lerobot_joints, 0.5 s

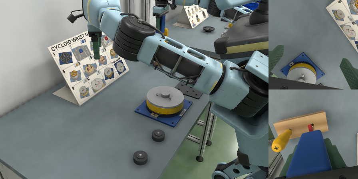R joints 122 35 -90 48 -88 99 12, 637 -381 231, 1 -1 -100, -2 100 -1, 42. L joints 133 19 -100 54 -72 100 71, 618 188 302, 0 0 -100, 60 -80 0, 110. Torso joints 448. Base. Camera 12 855 688, 46 -70 -54, -84 -54 0
{"right_j1.pos": 121.8, "right_j2.pos": 35.3, "right_j3.pos": -90.3, "right_j4.pos": 48.4, "right_j5.pos": -87.8, "right_j6.pos": 99.5, "right_j7.pos": 11.9, "right_grip.pos": 38, "left_j1.pos": 133.2, "left_j2.pos": 19.4, "left_j3.pos": -100.2, "left_j4.pos": 53.9, "left_j5.pos": -71.7, "left_j6.pos": 99.5, "left_j7.pos": 71.0, "left_grip.pos": 100, "t1.pos": 448.4, "forward.pos": 0.0, "left.pos": 0.0, "turn_left.pos": 0.0}

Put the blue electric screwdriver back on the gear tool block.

{"right_j1.pos": 120.9, "right_j2.pos": 35.9, "right_j3.pos": -90.3, "right_j4.pos": 49.3, "right_j5.pos": -88.0, "right_j6.pos": 98.5, "right_j7.pos": 12.2, "right_grip.pos": 29, "left_j1.pos": 133.2, "left_j2.pos": 19.5, "left_j3.pos": -100.2, "left_j4.pos": 54.1, "left_j5.pos": -71.7, "left_j6.pos": 99.5, "left_j7.pos": 71.1, "left_grip.pos": 100, "t1.pos": 448.5, "forward.pos": -0.2, "left.pos": -0.1, "turn_left.pos": 0.0}
